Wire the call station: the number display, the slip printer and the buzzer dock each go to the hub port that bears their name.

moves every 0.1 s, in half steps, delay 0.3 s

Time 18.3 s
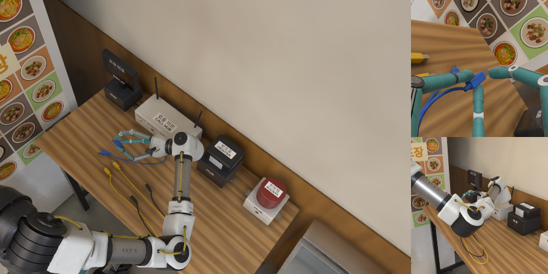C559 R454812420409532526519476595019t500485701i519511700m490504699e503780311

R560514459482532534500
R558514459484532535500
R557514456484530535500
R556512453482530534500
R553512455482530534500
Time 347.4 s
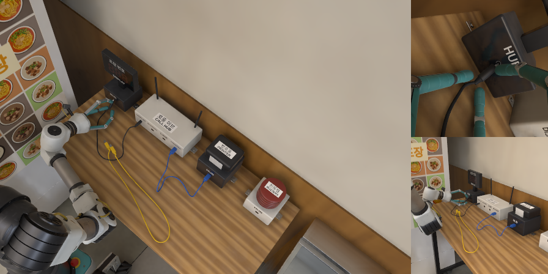C559 R433830472554539575582453466027t500486700i527516700m488507700e442808342

hold
hold
hold
hold
hold
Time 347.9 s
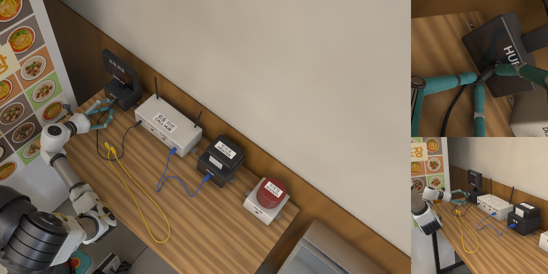C559 R433830472554539575582453466022t500489700i527516700m491505700e442808342

Rt500505500m502499500
hold
Rt500505500
Rt500506499m503497500
Rt500507498m504496499
Rt500507497m505494498
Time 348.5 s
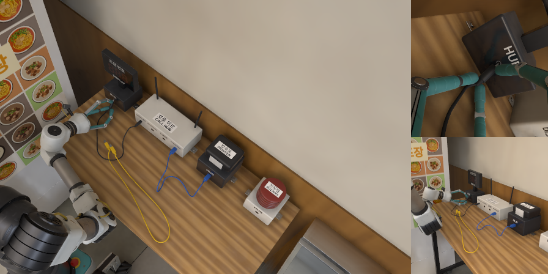C559 R433830472554539575582453466021t500492700i527516700m491506700e442808342

Rt500501499m502498499
Rt500498500m500499499
Rt500497501m500500499
hold
hold
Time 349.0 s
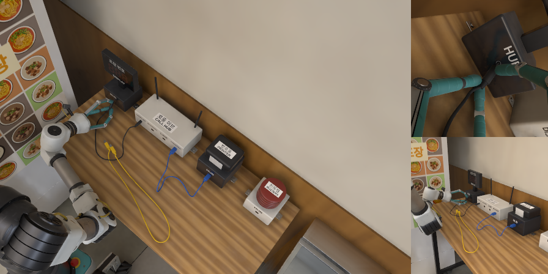C559 R433830472554539575582453466016t500496699i527516700m493504700e442808342

hold
hold
R496496499
R496494499
R494492500500502500500e500496506
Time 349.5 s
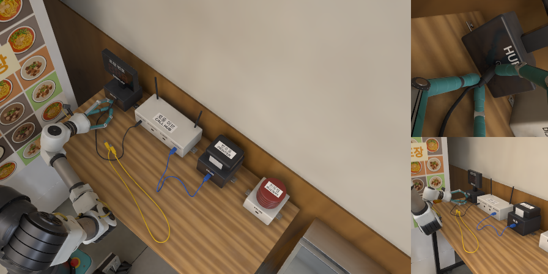C559 R433830472554539575582453466018t500494700i527516700m493504699e442808342

R492490497500504500500
R492488497
R492488497500506500500
R494490498
hold
